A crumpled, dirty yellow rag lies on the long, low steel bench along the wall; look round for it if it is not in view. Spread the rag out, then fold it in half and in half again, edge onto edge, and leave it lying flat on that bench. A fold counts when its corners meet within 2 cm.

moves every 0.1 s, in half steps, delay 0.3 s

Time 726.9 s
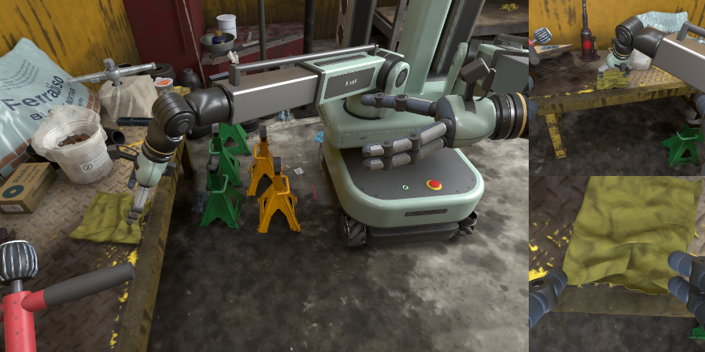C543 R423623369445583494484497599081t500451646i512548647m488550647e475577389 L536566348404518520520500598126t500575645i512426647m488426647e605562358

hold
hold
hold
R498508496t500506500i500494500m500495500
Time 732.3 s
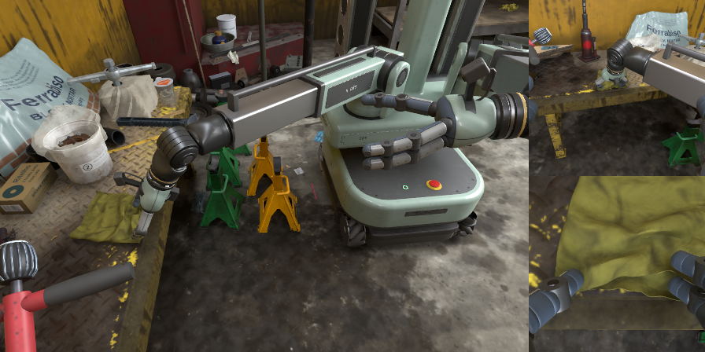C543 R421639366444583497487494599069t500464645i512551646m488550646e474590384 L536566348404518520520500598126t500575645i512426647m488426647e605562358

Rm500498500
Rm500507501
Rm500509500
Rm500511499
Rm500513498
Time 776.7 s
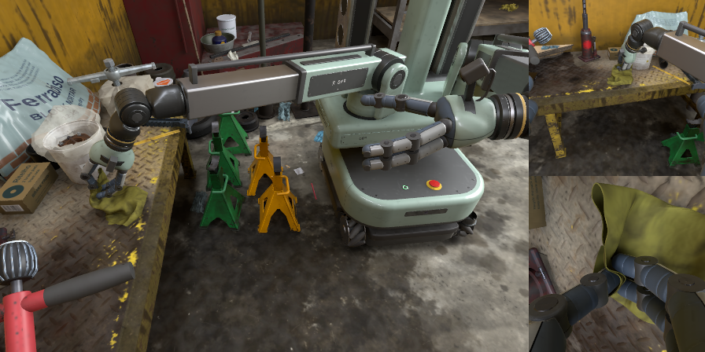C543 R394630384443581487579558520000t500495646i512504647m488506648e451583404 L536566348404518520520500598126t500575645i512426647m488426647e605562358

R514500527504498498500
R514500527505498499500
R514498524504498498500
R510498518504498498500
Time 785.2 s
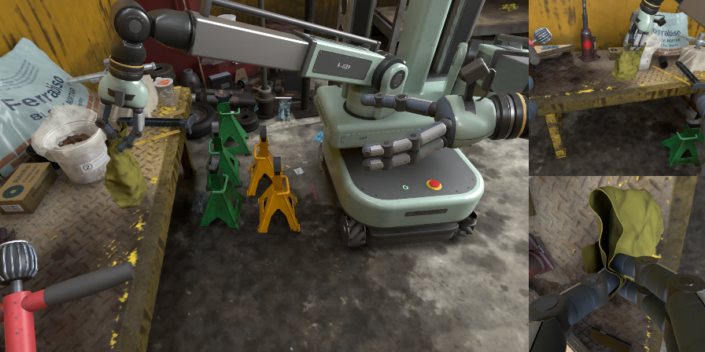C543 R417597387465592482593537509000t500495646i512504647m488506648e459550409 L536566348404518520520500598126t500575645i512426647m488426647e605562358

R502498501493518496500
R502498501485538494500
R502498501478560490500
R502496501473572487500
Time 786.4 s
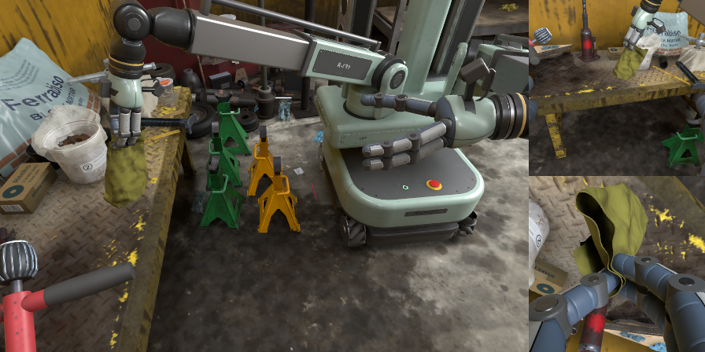C543 R418597387466592482563508423000t500495646i512504647m488506648e459549409 L536566348404518520520500598126t500575645i512426647m488426647e605562358

R502496501461606480500
R500496500461606480500
R500498500460606481500
R500498500460606481500
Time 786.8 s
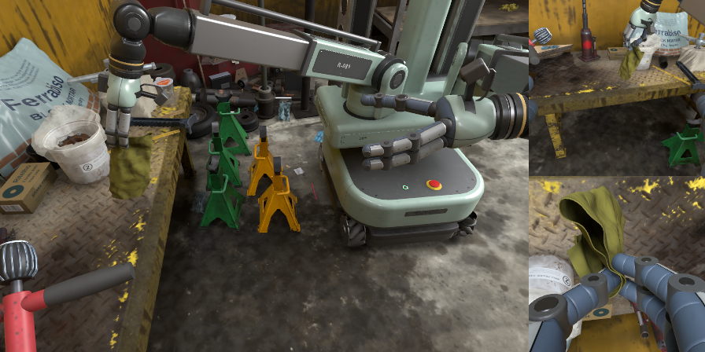C543 R418597387466592482507484402000t500495646i512504647m488506648e459549409 L536566348404518520520500598126t500575645i512426647m488426647e605562358

R503498499461604480500
R503496499463602481500
R503496499464598482500
R502496501466592483500
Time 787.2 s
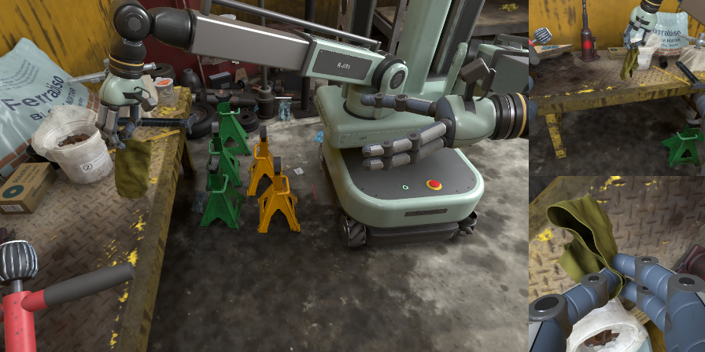C543 R418597387465592482448465422000t500495646i512504647m488506648e459549409 L536566348404518520520500598126t500575645i512426647m488426647e605562358

R500496500468584484500
R500498500471574486500
R502498501477562489500
R502498501480552491500
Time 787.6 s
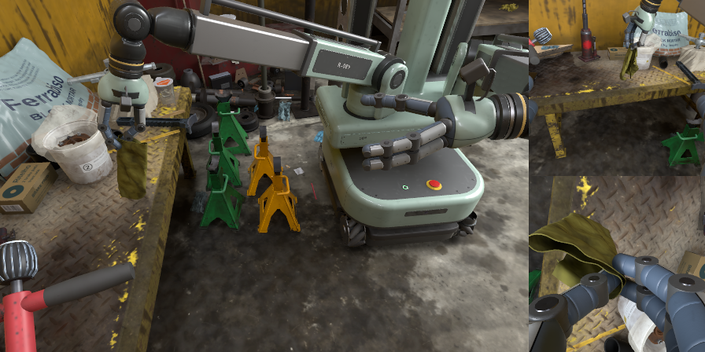C543 R418597387466592483413462470000t500495646i512505647m488506648e459549409 L536566348404518520520500598126t500575645i512426647m488426647e605562358

R502496501485538494500
R501496498490526497500
R501496498495516497500
hold
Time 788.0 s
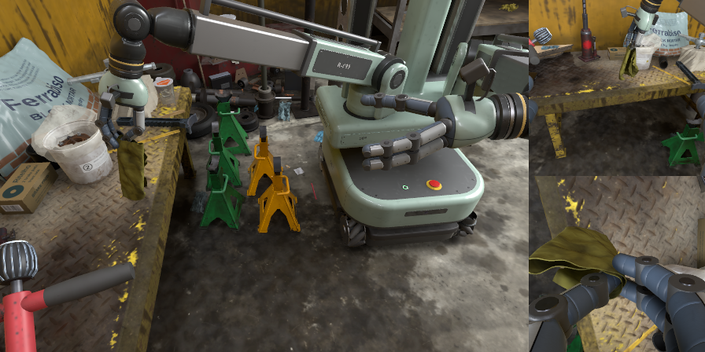C543 R418597387466592482406467508000t500495646i512505647m488506648e459549409 L536566348404518520520500598126t500575645i512426647m488426647e605562358

hold
R502498501
hold
hold
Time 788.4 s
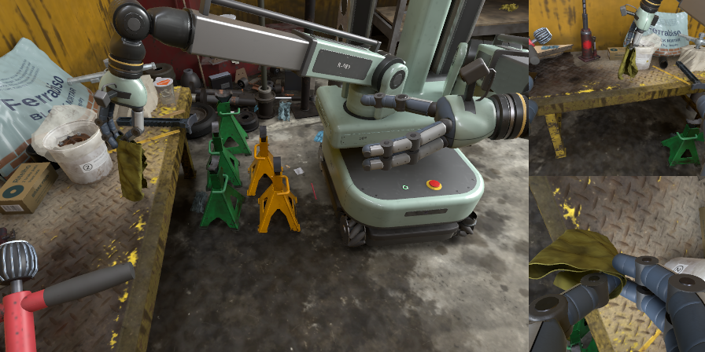C543 R418597387466592482407469517000t500495646i512505647m488506648e459549409 L536566348404518520520500598126t500575645i512426647m488426647e605562358

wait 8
R511498485
R522500471502498501500
R527502462
R524506463
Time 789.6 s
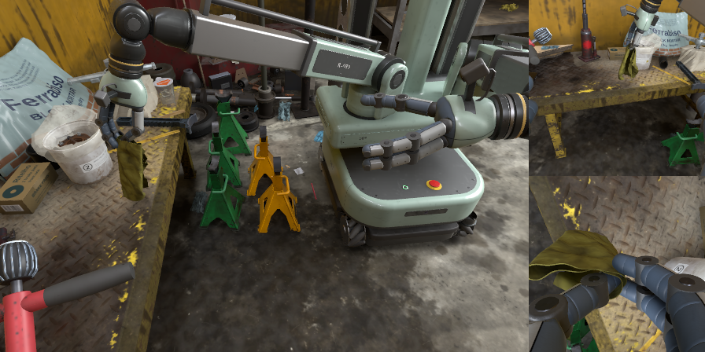C543 R418597387466592482407469518000t500495646i512505647m488506648e459549409 L536566348404518520520500598126t500575645i512426647m488426647e605562358

R518510469502498501500
R512514472
R503520479503498502500
R495526485
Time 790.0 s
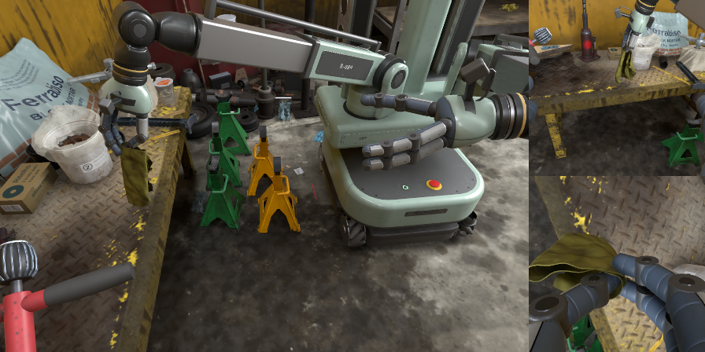C543 R421598381466592483407468516000t500495646i512505647m488506648e462550404 L536566348404518520520500598126t500575645i512426647m488426647e605562358

R490532489502498504500
R485534494502498504500
R480532495504498505500
R475528499503498506500
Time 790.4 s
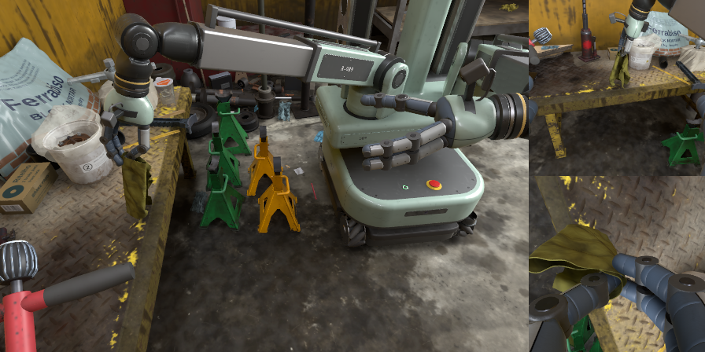C543 R422602378465592484407467515000t500495646i512505647m488506648e463553401 L536566348404518520520500598126t500575645i512426647m488426647e605562358

R471526502503500506500
R469524505503500506500
R469522505503500506500
R467522504502500508500
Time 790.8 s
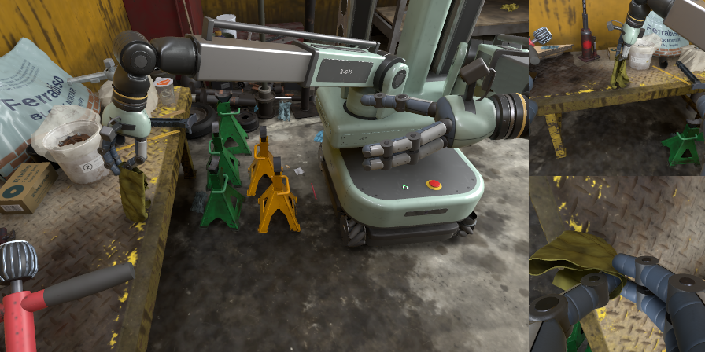C543 R418608377463592485407464513000t500495646i512505647m488506648e461558399 L536566348404518520520500598126t500575645i512426647m488426647e605562358

R470524503502500508500
R470524503504500509500
R472524504503500511500
R470524503505500512500
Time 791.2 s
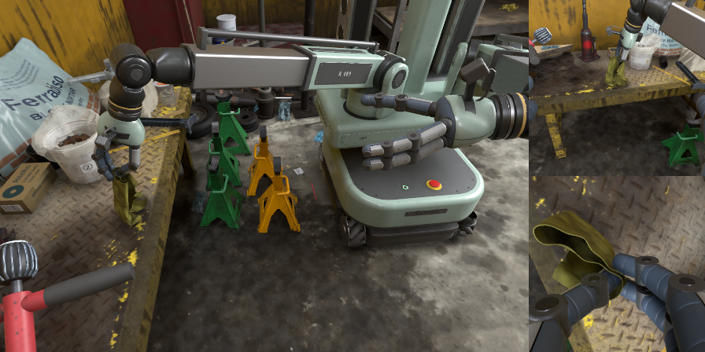C543 R412612378459590487409461512000t500495646i512505647m488506648e458563399 L536566348404518520520500598126t500575645i512426647m488426647e605562358

R472526504505500512500
R473526503505500512500
R473526503503500511500
R473526503505500512500
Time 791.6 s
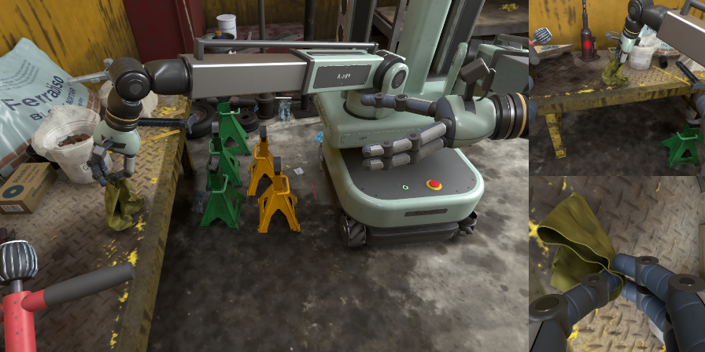C543 R407617378454588489411455511000t500495646i512505647m488506648e456568398 L536566348404518520520500598126t500575645i512426647m488426647e605562358

R473526503504500514500
R473526503505500515500
R473528503504500514500
R473526503505500515500
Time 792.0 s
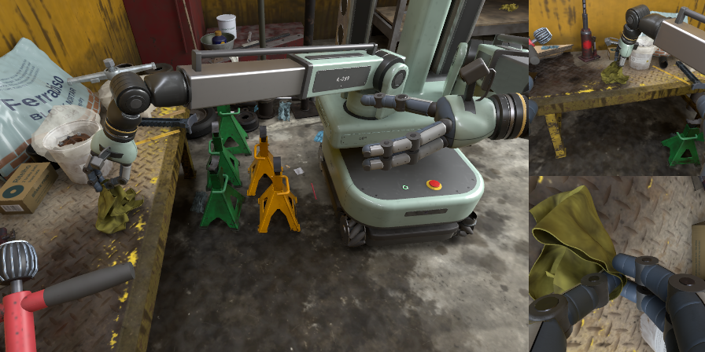C543 R402621379448585491414449510000t500495646i512505647m488506648e455573398 L536566348404518520520500598126t500575645i512426647m488426647e605562358

R474526501505500515500
R476526502505500515500
R484518500
hold
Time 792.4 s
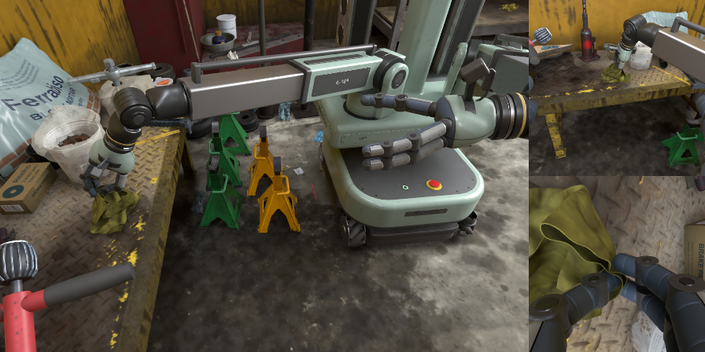C543 R397626379442581493419442509000t500495646i512505647m488506648e454580397 L536566348404518520520500598126t500575645i512426647m488426647e605562358

hold
R500496500
R500496500
hold
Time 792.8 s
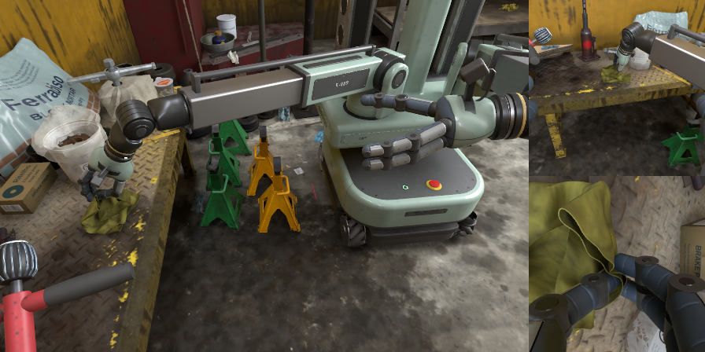C543 R394630379438578495422438508000t500495646i512505647m488506648e453585396 L536566348404518520520500598126t500575645i512426647m488426647e605562358

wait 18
R497500501
R495504501501498503500
R490510501502498504500
R488514500502498504500
R486518501501496505500
R487518502501496505500
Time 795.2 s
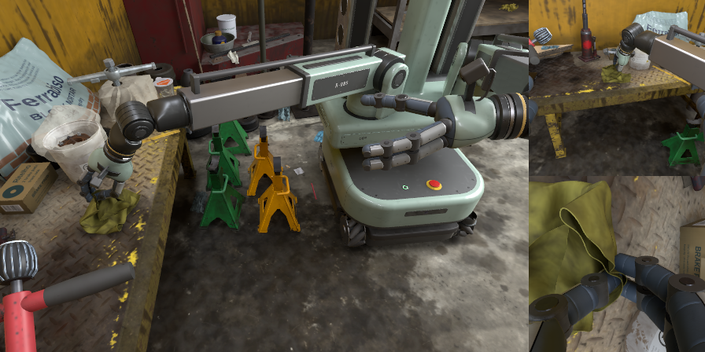C543 R393630380437578494422438507000t500495646i512505647m488506648e453585396 L536566348404518520520500598126t500575645i512426647m488426647e605562358

R492512502
hold
hold
hold
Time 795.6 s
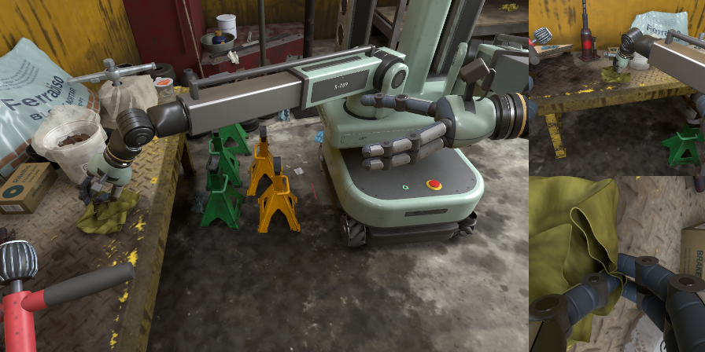C543 R391634380435576494424436505000t500495646i512505647m488506648e452589396 L536566348404518520520500598126t500575645i512426647m488426647e605562358

hold
Rt500522487i500482491m500480490
Rt500513491i500490494m500488493
Rt500497497i500504498m500502497
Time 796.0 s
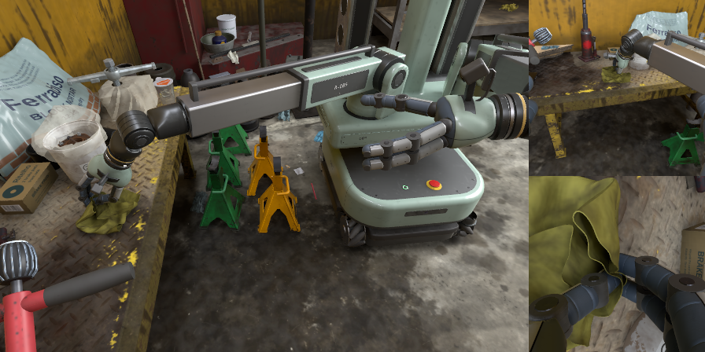C543 R391634380435576494424435505000t500495646i512505647m488506648e452590396 L536566348404518520520500598126t500575645i512426647m488426647e605562358

Rt500487499i500513499m500511498
Rt500485500i500514500m500513499
Rt500487501i500512501
Rt500495501i500505501m500505501
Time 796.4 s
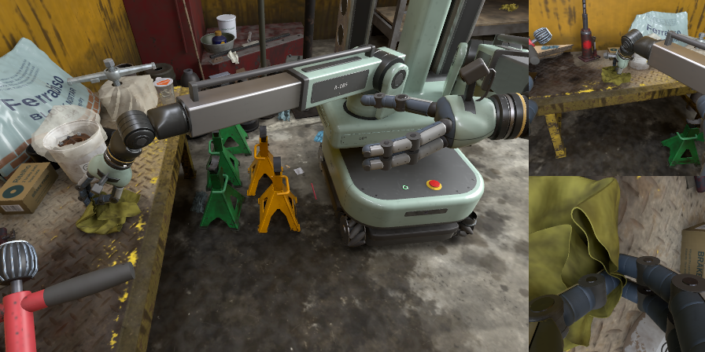C543 R391634380435576494424435505000t500493644i512506646m488507646e452590396 L536566348404518520520500598126t500575645i512426647m488426647e605562358

hold
hold
Ri500499500
hold
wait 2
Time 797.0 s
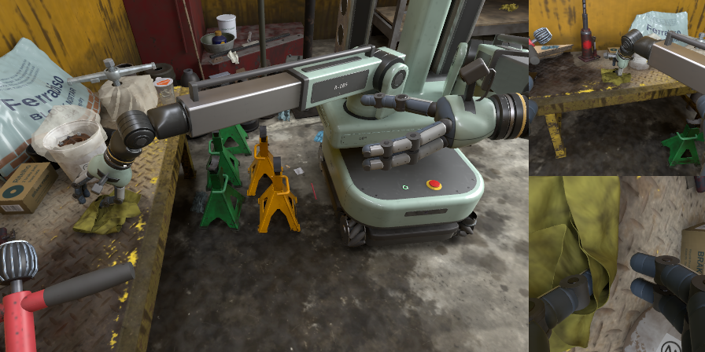C543 R391634380435576494424435505021t500481646i512518647m488519647e452590396 L536566348404518520520500598126t500575645i512426647m488426647e605562358

hold
R500494500t500498500i500502500m500501500
R504488500
R513468501500502500500
R525448501496506500500m500501500
R536434498488516497500
R543434497480524498500
R534452497485520498500
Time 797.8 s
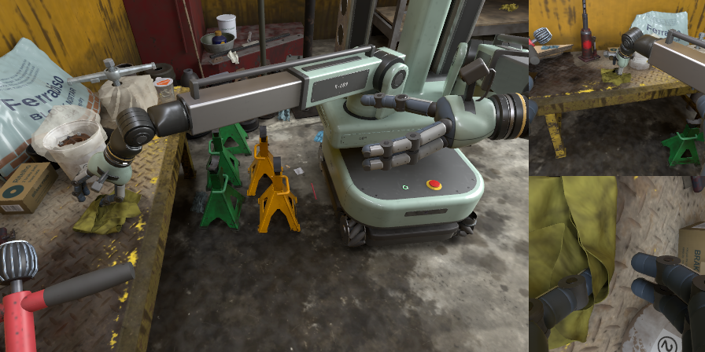C543 R392632380435576494424435505024t500479646i512520647m488519647e452588396 L536566348404518520520500598126t500575645i512426647m488426647e605562358

R520472498491512499500
hold
hold
hold
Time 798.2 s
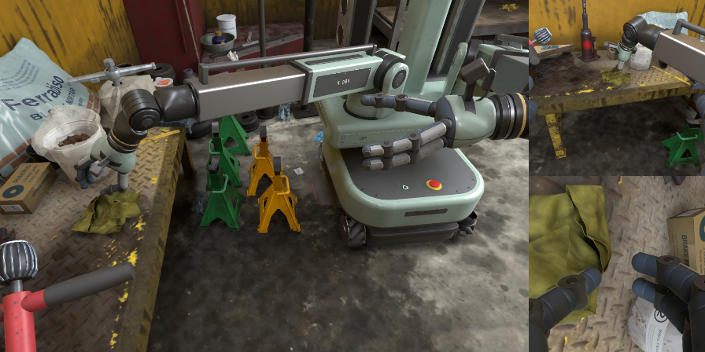C543 R398622380435576495425437519024t500479646i512520647m488520647e458580396 L536566348404518520520500598126t500575645i512426647m488426647e605562358

R518484497489512498500t500495500i500506500m500506500
R534470494481524496500t500487500i500513500m500513500
R545464494474534497500
R545466494473538496500
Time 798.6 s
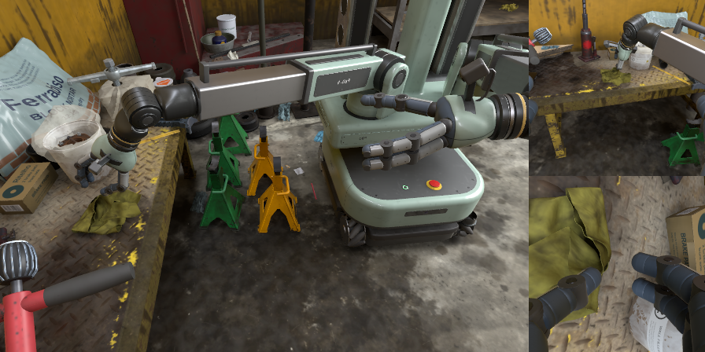C543 R398622379435576495425437521024t500479646i512520647m488520647e458579396 L536566348404518520520500598126t500575645i512426647m488426647e605562358

R545472494471538494500
R542474495471538494500
R541474496471538494500
R541476496471538494500
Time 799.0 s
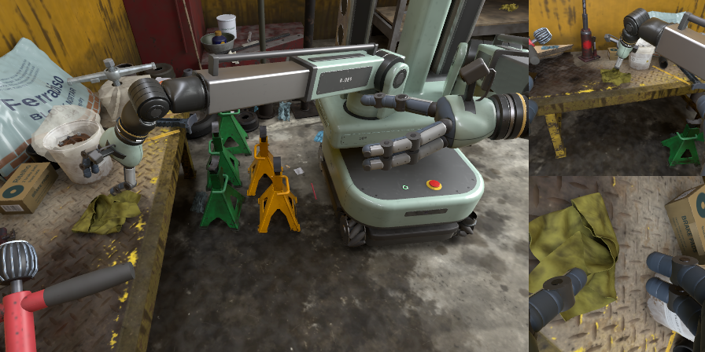C543 R405617378436577496429444543049t500466646i512532647m488532647e463575395 L536566348404518520520500598126t500575645i512426647m488426647e605562358

R541478496471536494500
R540478495471536494500
R537480496471538494500
R536482498470538496500
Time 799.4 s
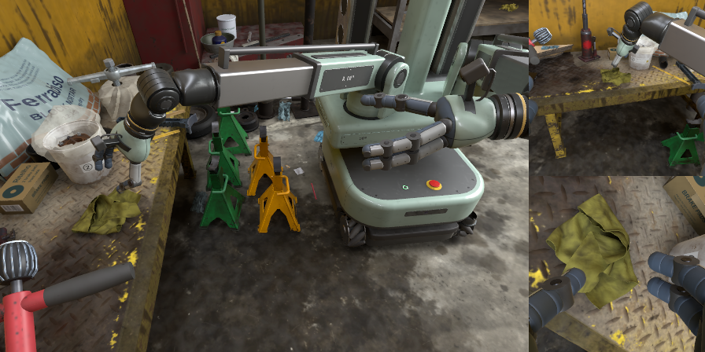C543 R412613378438578497440455566050t500466646i512533647m488533647e469571394 L536566348404518520520500598126t500575645i512426647m488426647e605562358

R534484497471538494500
R533486499471538494500
R532488498471538494500
R531490499473536496500
